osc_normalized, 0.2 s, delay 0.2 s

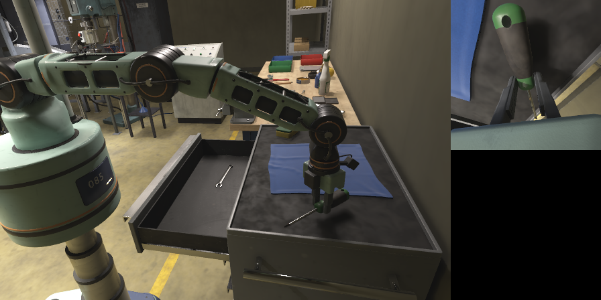R 801 1 983, 3 2 -100, 66 -75 0, 26. Camera 734 -581 1452, -25 86 -46, 97 24 -8

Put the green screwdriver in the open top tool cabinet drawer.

[0.004, 0.000, 0.053, 0.000, 0.000, 0.000, 0.60]
